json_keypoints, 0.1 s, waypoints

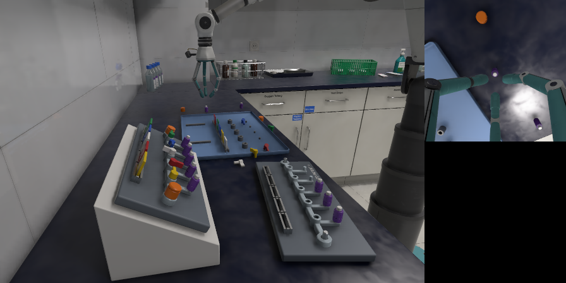R 299 -718 80, 0 0 -100, -100 -5 0, 26, tips 0 -19 199, 17 10 199, -17 10 199. Base. Camera 947 233 326, -53 -75 -38, -81 58 -2
{"arm": {"points": [299.2, -717.2, 199.9, 322.3, -716.6, 79.9, 276.3, -718.8, 79.9], "thumb": [0.0, -19.4, 199.2], "index": [16.7, 10.0, 199.3], "middle": [-17.0, 9.7, 199.2]}, "base": [0.0, 0.0, 0.000]}

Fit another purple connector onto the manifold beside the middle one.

{"arm": {"points": [299.2, -716.7, 180.4, 322.3, -716.1, 60.4, 276.3, -718.3, 60.3], "thumb": [0.0, -19.9, 199.3], "index": [16.9, 9.9, 200.2], "middle": [-17.1, 9.7, 199.1]}, "base": [0.0, -0.2, 0.000]}
